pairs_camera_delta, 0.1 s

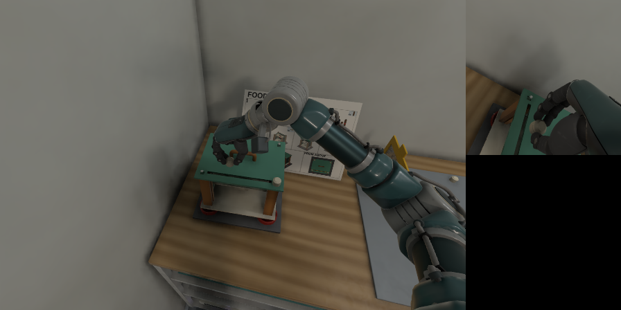R -7 11 565, 0 65 76, -94 -26 22, 15, tips 15 31 124, 23 60 125, 6 61 125, -10 43 56, -22 41 51. Base. Head -2 48. Camera 717, 0 -67 -74

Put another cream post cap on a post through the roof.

position x=-34 y=-3 z=+5 rotation rx=+0.5 ry=-1.6 rz=-1.2 grip=-14 thumb thumb_x=+1 thumb_y=+8 thumb_z=-2 index index_x=-1 index_y=-3 index_z=-1 middle middle_x=+0 middle_y=-5 middle_z=-1 ring ring_x=+0 ring_y=+0 ring_z=+0 little little_x=+1 little_y=+0 little_z=+0 | base forward=+0 left=+0 turn_left=+0.0
